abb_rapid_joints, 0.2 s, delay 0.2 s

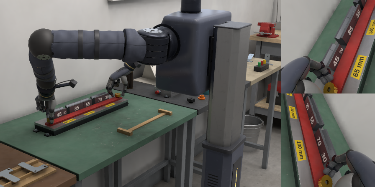R joints 98 51 -134 99 84 -16 8, 540 -229 59, 0 0 -100, 73 68 0, 35, tips 15 22 125, 23 72 125, 7 72 125, -10 40 66, -21 39 59. L joints 96 45 -131 95 76 -18 22, 563 199 59, 0 0 -100, -77 64 1, 34, tips 15 -22 125, 24 -71 125, 6 -72 125, -10 -40 66, -21 -39 60. Torso joints 774. Base. Camera -629 1330 689, 53 -79 -31, -83 -56 1
T_ROB_R: MoveAbsJ [98.4,50.9,-133.8,98.7,83.7,-15.6,8.4], vmax, fine, tool0;
T_ROB_R: g_MoveTo 34.8;
T_ROB_R: Set_thumb [15.0,22.0,124.5];
T_ROB_R: Set_index [23.4,71.6,125.3];
T_ROB_R: Set_middle [6.7,72.0,125.3];
T_ROB_R: Set_ring [-9.8,39.9,65.8];
T_ROB_R: Set_little [-21.3,39.4,59.0];
T_ROB_L: MoveAbsJ [96.3,45.4,-130.7,95.4,75.7,-17.7,21.7], vmax, fine, tool0;
T_ROB_L: g_MoveTo 34.3;
T_ROB_L: Set_thumb [15.5,-22.2,124.7];
T_ROB_L: Set_index [23.9,-71.5,125.4];
T_ROB_L: Set_middle [5.9,-71.6,125.0];
T_ROB_L: Set_ring [-9.7,-40.0,65.8];
T_ROB_L: Set_little [-21.4,-39.5,59.5];
Set_torso [774.1];
Set_base [0.0,0.0,0.0];

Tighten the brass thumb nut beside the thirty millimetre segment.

T_ROB_R: MoveAbsJ [88.4,54.0,-118.2,93.0,110.7,-27.0,-35.3], vmax, fine, tool0;
T_ROB_R: g_MoveTo 34.9;
T_ROB_R: Set_thumb [14.3,21.7,124.6];
T_ROB_R: Set_index [23.4,71.7,125.3];
T_ROB_R: Set_middle [6.8,71.9,125.2];
T_ROB_R: Set_ring [-9.8,39.8,65.7];
T_ROB_R: Set_little [-21.7,39.4,58.9];
T_ROB_L: MoveAbsJ [91.0,47.8,-122.0,100.3,49.7,-31.2,55.6], vmax, fine, tool0;
T_ROB_L: Set_thumb [15.5,-21.4,124.7];
T_ROB_L: Set_index [23.9,-72.2,125.4];
T_ROB_L: Set_middle [6.6,-71.7,125.2];
T_ROB_L: Set_ring [-9.8,-40.0,65.6];
T_ROB_L: Set_little [-20.9,-39.4,59.0];
Set_torso [770.8];
Set_base [0.1,0.0,0.0];
